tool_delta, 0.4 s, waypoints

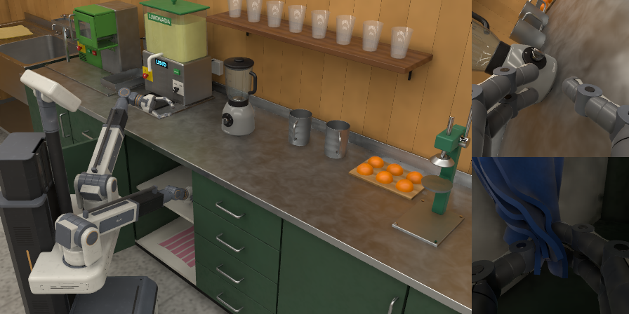R -170 1500 2252, 51 53 67, 33 -85 42, 2, tips 0 -11 146, 12 8 146, -12 9 147. L -314 1041 2330, 94 18 -28, -29 84 -45, 20, tips 0 19 146, 12 -18 146, -12 -18 146. Camera 2073, 0 49 87, 100 -1 0

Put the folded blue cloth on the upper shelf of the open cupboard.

R498497499500499500498t500524487i500482492m500481491 L500500500500500500501t500501500i500500500m500499501
